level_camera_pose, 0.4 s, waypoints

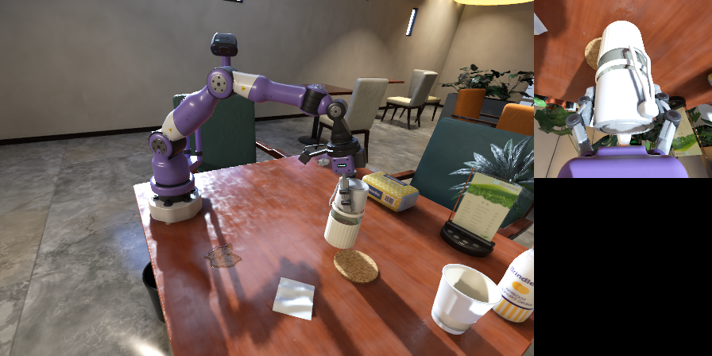R 211 303 493, 29 95 -14, 44 0 90, 64. Camera 447, 3 46 89, 100 -6 0
R553576373529595486544500590064

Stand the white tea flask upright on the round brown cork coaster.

R559576358532594486539500592052
